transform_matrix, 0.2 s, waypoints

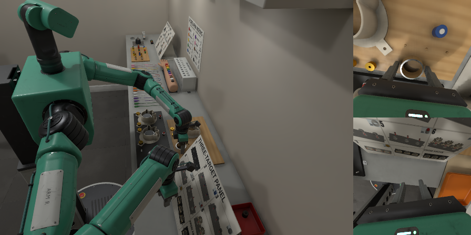R 339 -425 198, 0 0 -100, 15 -99 0, 36. L 556 -50 15, 0 0 -100, -16 -99 0, 72. Base. Camera 215 -825 900, 29 73 -62, 94 -34 3
right matrix: 0.989 0.148 -0.003 0.339 0.148 -0.989 0.002 -0.425 -0.003 -0.003 -1.000 0.198; gripper: 0.036
left matrix: 0.988 -0.156 -0.002 0.556 -0.156 -0.988 0.000 -0.050 -0.002 0.000 -1.000 0.015; gripper: 0.072
base: 0.000 0.000 0.000

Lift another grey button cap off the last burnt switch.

right matrix: 0.989 0.148 -0.003 0.339 0.148 -0.989 0.001 -0.425 -0.002 -0.001 -1.000 0.198
left matrix: 0.988 -0.155 -0.002 0.556 -0.155 -0.988 0.000 -0.050 -0.002 0.000 -1.000 0.026
